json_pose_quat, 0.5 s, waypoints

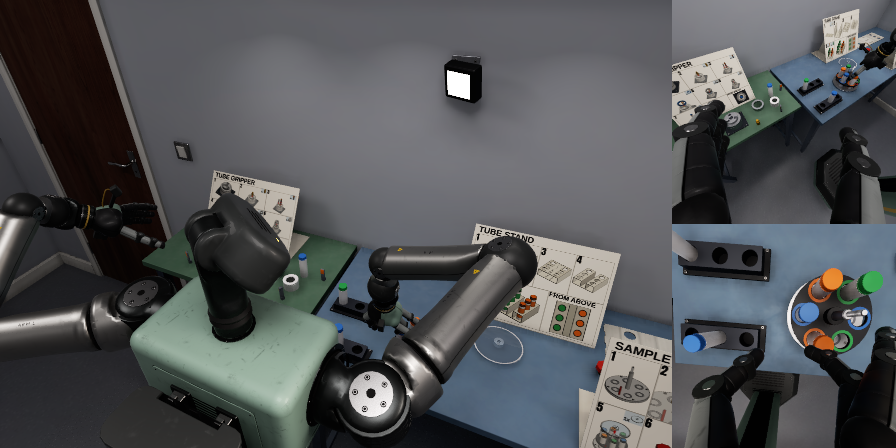R 498 -101 156, 29 5 -96, 17 -98 0, 46, tips 0 -33 145, 23 98 133, 0 31 147, -23 99 132. L 318 500 453, 70 -46 -54, -58 -81 -6, 126, tips 0 76 145, 23 -74 147, 0 -74 147, -23 -74 147. Base. Camera -285 -368 1092, 73 38 -57, 44 -90 -4
{"right": {"position": [0.498, -0.101, 0.156], "rotation": [0.012, -0.985, -0.087, -0.147], "gripper": 0.046, "thumb": [0.000, -0.033, 0.145], "index": [0.023, 0.098, 0.133], "middle": [0.000, 0.031, 0.147], "ring": [-0.023, 0.099, 0.132]}, "left": {"position": [0.318, 0.500, 0.453], "rotation": [0.121, 0.831, -0.280, 0.465], "gripper": 0.126, "thumb": [0.000, 0.076, 0.145], "index": [0.023, -0.074, 0.147], "middle": [0.000, -0.074, 0.147], "ring": [-0.023, -0.074, 0.147]}, "base": [0.000, 0.000, 0.000]}

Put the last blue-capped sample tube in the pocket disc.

{"right": {"position": [0.486, 0.047, 0.144], "rotation": [0.042, -0.945, -0.291, -0.143], "gripper": 0.047, "index": [0.023, 0.102, 0.129], "middle": [0.000, 0.032, 0.147], "ring": [-0.023, 0.102, 0.129]}, "left": {"position": [0.318, 0.501, 0.452], "rotation": [0.122, 0.831, -0.280, 0.465]}}
